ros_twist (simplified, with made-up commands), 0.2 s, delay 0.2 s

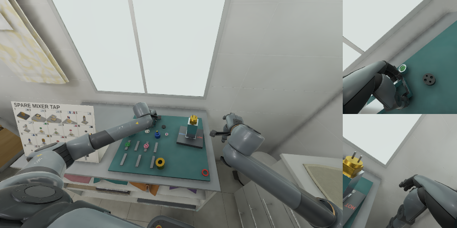R 549 -142 166, 35 -3 -94, 93 -10 35, 96, tips 17 -13 122, 29 106 123, 6 107 125, -18 107 121. L 615 278 29, -1 1 -100, -99 -16 0, 46, tips 16 -15 124, 26 -77 124, 6 -78 124, -13 -40 59. Base. Head 15 43. Camera 131 21 598, 71 19 -68, 26 -97 0

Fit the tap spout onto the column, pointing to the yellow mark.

right_twist: {linear: {x: 0.000, y: 0.000, z: 0.000}, angular: {x: 0.00, y: 0.00, z: 0.00}}
right_gripper: {position: 0.096}
right_thumb: {thumb_x: 0.000, thumb_y: 0.000, thumb_z: 0.000}
right_index: {index_x: 0.000, index_y: 0.000, index_z: 0.000}
right_middle: {middle_x: 0.000, middle_y: 0.000, middle_z: 0.000}
right_ring: {ring_x: 0.000, ring_y: 0.000, ring_z: 0.000}
left_twist: {linear: {x: -0.001, y: -0.006, z: 0.152}, angular: {x: 0.00, y: -0.01, z: -0.39}}
left_gripper: {position: 0.031}
left_thumb: {thumb_x: 0.000, thumb_y: 0.000, thumb_z: 0.000}
left_index: {index_x: 0.000, index_y: 0.000, index_z: 0.000}
left_middle: {middle_x: 0.000, middle_y: 0.000, middle_z: 0.000}
left_ring: {ring_x: 0.000, ring_y: -0.004, ring_z: -0.006}
cmd_vel: {linear: {x: 0.000, y: 0.000}, angular: {z: 0.00}}
head: {pan: 0.00, tilt: 0.00}
